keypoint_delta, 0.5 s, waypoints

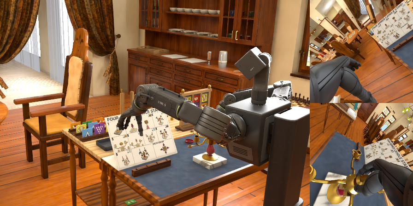R 345 721 1914, 3 100 1, -98 3 -18, 18, tips 12 24 104, 22 54 106, 6 56 105, -8 34 51, -18 33 47. L -74 514 1345, 0 100 0, 71 0 -70, 81, tips 13 10 103, 18 -89 104, 3 -90 105, -11 -90 102, -24 -88 86. Base. Camera 918, 1 28 96, 100 -3 0

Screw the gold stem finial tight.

R501500502469500470520498523t503519494i497489496m499489496r500500497l500501497 L500500501500500500500500500 B500500500
